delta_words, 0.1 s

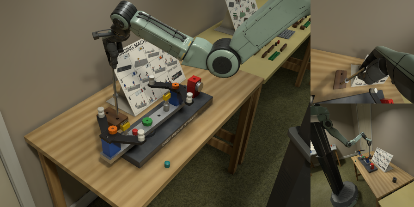R -162 585 1056, 0 100 -1, -39 1 92, 0, tips 19 44 148, 22 68 150, 8 54 76, -14 52 68. Base. Camera 895, 0 59 81, 100 -1 0

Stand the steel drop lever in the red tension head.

R right 1 up 2 open 1t504525490i505475489m500499501r500500500 B500500500
